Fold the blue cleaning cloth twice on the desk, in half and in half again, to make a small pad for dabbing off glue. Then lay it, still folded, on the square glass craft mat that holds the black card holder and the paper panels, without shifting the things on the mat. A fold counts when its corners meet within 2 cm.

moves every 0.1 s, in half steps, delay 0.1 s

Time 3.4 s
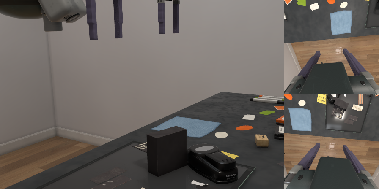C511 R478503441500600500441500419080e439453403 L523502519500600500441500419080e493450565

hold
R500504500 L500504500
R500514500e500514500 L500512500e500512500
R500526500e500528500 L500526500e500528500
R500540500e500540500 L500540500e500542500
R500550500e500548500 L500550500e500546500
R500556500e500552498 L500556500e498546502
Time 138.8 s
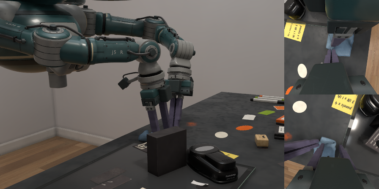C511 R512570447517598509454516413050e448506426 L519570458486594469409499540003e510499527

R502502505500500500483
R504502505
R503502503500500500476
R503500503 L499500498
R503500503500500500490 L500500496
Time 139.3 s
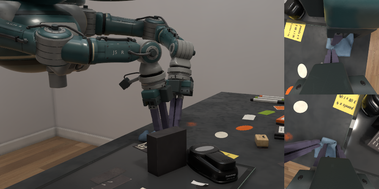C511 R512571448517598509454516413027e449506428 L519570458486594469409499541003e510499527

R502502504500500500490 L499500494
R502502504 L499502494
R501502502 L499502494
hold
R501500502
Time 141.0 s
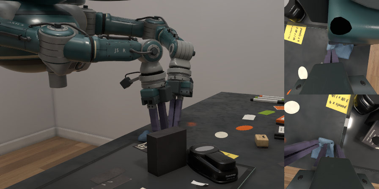C511 R511571445513599501448507415030e450505431 L518570456486594469409499541003e510499525

R491502484 L498502496
R492502486 L498500496
R494502492
R496500495 L499500498
hold
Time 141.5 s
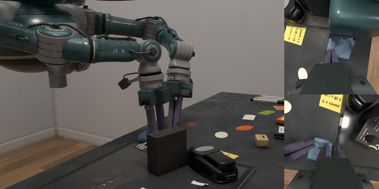C511 R508572441510599497446503416030e449505428 L518571454486594469409499540003e510499524

hold
hold
hold
R503500501500500500490
R503500503500500500480
R504502505 L499500498
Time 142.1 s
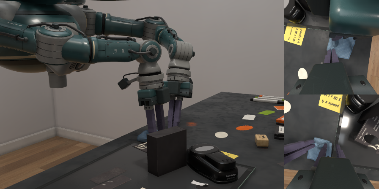C511 R508571441510599497446503416030e449505428 L518571454486594469409499541003e510499524

R504502505500500500470 L500500496
L499500494
R503500503 L499500494
L499500494
L500500496
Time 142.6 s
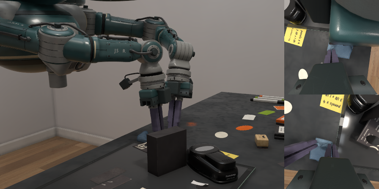C511 R509572442510599497446503416002e450505430 L518571453486594469409499541003e510499523

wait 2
L500500500
hold
R499500498 L497500497
R496498495 L495500494
R494498492 L494500492
R494498492 L494500492
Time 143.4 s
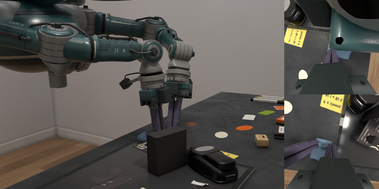C511 R509572442510599497446503416002e450505430 L517571452486594469409499540003e510500522

R495500494
R497500499
hold
hold
R500500500499500498516 L500500500500500500515
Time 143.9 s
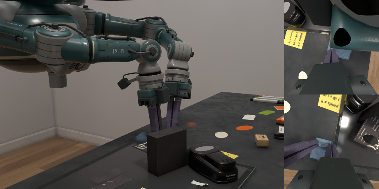C511 R508571441510599497446503416002e449505427 L517571451486594469409499541003e510500521

hold
R500500500500500500500
hold
hold
hold
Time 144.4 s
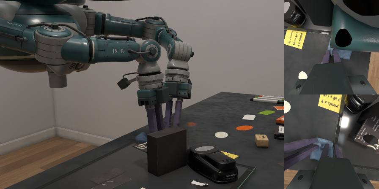C511 R508571441510599497446503416018e449505427 L517571451486594469409499541016e510500521

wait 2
R499500498 L502500499
R498500496 L504500498
R498498495 L505500496
R498498495 L505498498
R498492496 L507488501
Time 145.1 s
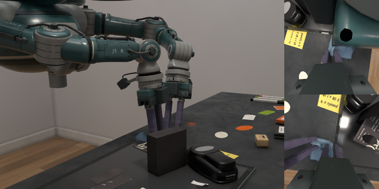C511 R508571440510599497446503416018e449505426 L517571451486594469409499540018e510500521

R497480499 L510472507
R497468499 L509466516495502502500
R497462497e499478483 L507470525484508509500
R499468498e500480489 L506484537474514516528
Re500486496 L502492545463518521500
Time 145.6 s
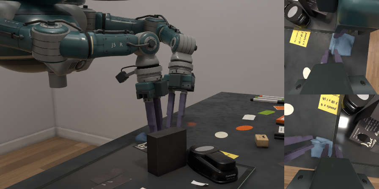C511 R507566440511599497446503416018e448503423 L519565453483592465409499542018e510498525

L501496548460518522500
L502498545461518522500
L500498535468516516500
L501498528473512514500
L500498520481508511500
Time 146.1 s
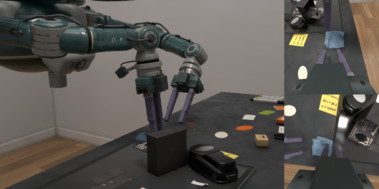C511 R507564440510599497446503416018e449501423 L520564464462574444417499555039e507504538

hold
hold
hold
hold
R499500503497504499522 L501500487506504495460
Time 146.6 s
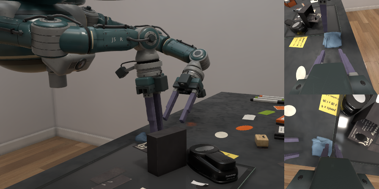C511 R507564439510599497446503416018e449501423 L520564466457567439419500558046e506507538

R498502505493508499500 L500498471515506489460
R498502505490512498500 L503498457519508485460
R497502508488512497500 L504496450522508481500
R498502510488514497500 L504496446523508479500
R498506510488514497500 L503496444525508478463e511472427
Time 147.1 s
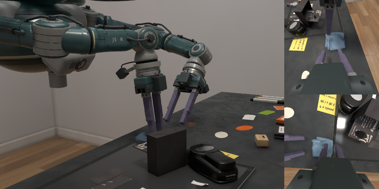C511 R507564440511599491441499419025e449501424 L520563461459575448421500562041e508504530

R498514505491510500500 L502502446524508480500e505472423
R498522505494506501500 L501510453522506481500
R498526501 L498530470514504487500
R499524503497502499500 L494546487
R499522503 L495548498
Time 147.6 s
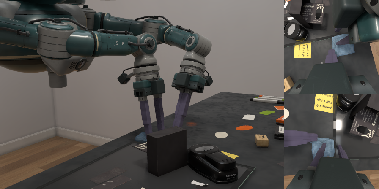C511 R506567442511598482434494425040e450503429 L520564448470590467426500567000e509500513

R501520502 L496538500
R502512499 L497520499
hold
R500502500
R498502501
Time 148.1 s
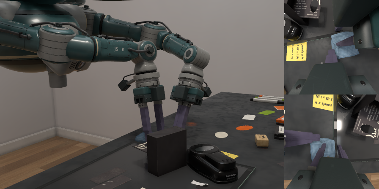C511 R506571442511598481434493425040e450505430 L519573447471590468426500567000e508504512

hold
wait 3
R500502500
R499502498
R497502497
R493500494 L500502500
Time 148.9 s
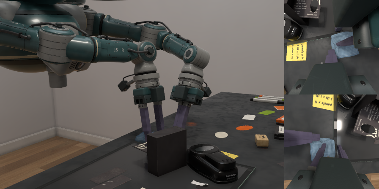C511 R506572442511598481434493425040e450505430 L519573447471590468426500567000e508504512

R491500491
R491500489
R491500491
hold
hold
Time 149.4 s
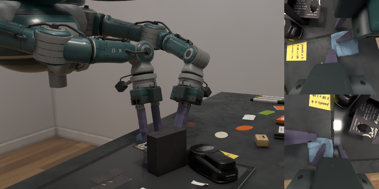C511 R504572440512598481434494425040e449506426 L519573447471590468426500567000e508504512

hold
R498500501500500500488
hold
R499502498
hold
hold
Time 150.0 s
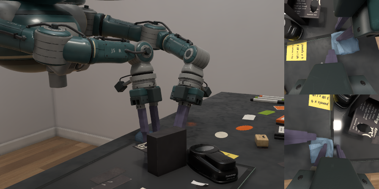C511 R504572440512598481434494425028e448506426 L519573447471590468426500567000e508504512

hold
R500500500500502500486
R501500502
R502500504500500500480
R504500505
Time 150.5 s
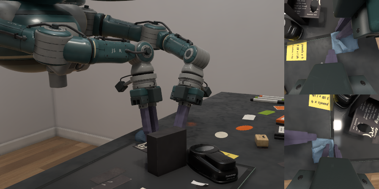C511 R505572441512598482433494426011e449506426 L519573447471590468426500567000e508504512

R503500503
R503502503
R504502505
R502502505
R502504504 L502492499
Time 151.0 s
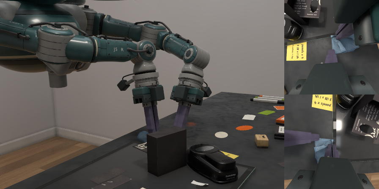C511 R506571442512598481434494425003e449505429 L519573447471590468426500567000e508504512

L505474498
R500502500504500498500 L508456503497498503500
R499498498508498499500 L507452516492498508500
R497494499515496495500 L502460534486494513540
R497488499521494493500 L497476552479492518540
